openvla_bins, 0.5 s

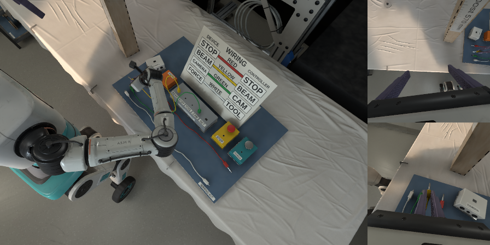R -255 -216 1051, -51 -12 85, 63 -73 27, 13. L -634 -472 834, 16 11 98, 83 53 -20, 128. Base. Camera 976, 0 -36 -93

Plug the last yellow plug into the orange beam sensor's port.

140 106 75 88 172 86 0 128 128 128 128 128 128 255 128 128 128
